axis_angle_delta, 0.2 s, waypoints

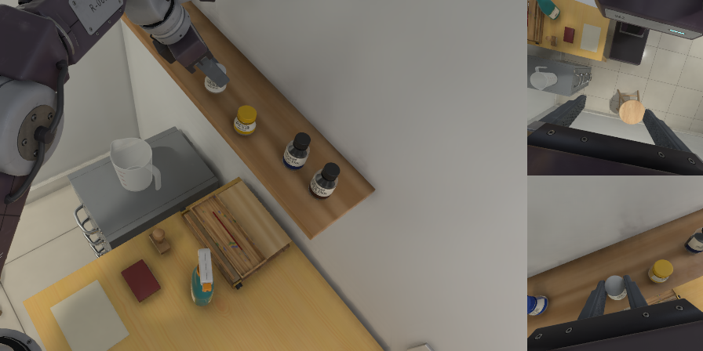R 311 -719 474, -10 -57 -82, -98 17 0, 34. L 401 -77 551, 0 0 -100, 0 100 0, 110. Camera -116 -376 981, 32 -45 -83, -62 -77 18

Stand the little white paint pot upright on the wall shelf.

right position: -0.1 -0.1 -1.6; gripper: 0.0
left position: 0.0 0.0 0.0; rotation: -0.74 -0.67 0.06 0.1
